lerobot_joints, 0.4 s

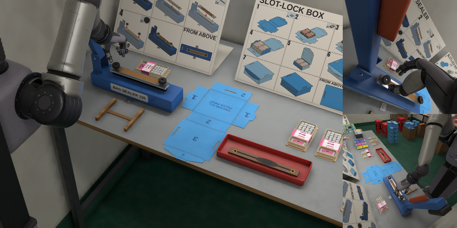R joints 134 -7 27 99 93 34 -70, 542 4 131, 0 0 -100, 97 -25 0, 35, tips 12 16 104, 19 63 105, 6 63 105, -8 34 55. Torso joints 771. Camera -685 -938 1239, 64 39 -67, 49 -87 -3
{"j1.pos": 134.3, "j2.pos": -6.9, "j3.pos": 26.9, "j4.pos": 99.0, "j5.pos": 93.0, "j6.pos": 34.4, "j7.pos": -69.9, "grip.pos": 43, "thumb_x.pos": 12.4, "thumb_y.pos": 16.0, "thumb_z.pos": 104.4, "index_x.pos": 19.4, "index_y.pos": 63.0, "index_z.pos": 105.1, "middle_x.pos": 5.5, "middle_y.pos": 63.3, "middle_z.pos": 105.2, "ring_x.pos": -8.2, "ring_y.pos": 34.2, "ring_z.pos": 54.9, "t1.pos": 771.2}

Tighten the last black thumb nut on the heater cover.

{"j1.pos": 136.6, "j2.pos": -1.0, "j3.pos": 22.9, "j4.pos": 104.2, "j5.pos": 82.1, "j6.pos": 24.8, "j7.pos": -73.7, "grip.pos": 43, "thumb_x.pos": 12.6, "thumb_y.pos": 15.3, "thumb_z.pos": 104.0, "index_x.pos": 19.4, "index_y.pos": 62.8, "index_z.pos": 105.1, "middle_x.pos": 5.2, "middle_y.pos": 63.5, "middle_z.pos": 105.1, "ring_x.pos": -8.2, "ring_y.pos": 34.2, "ring_z.pos": 55.0, "t1.pos": 771.2}
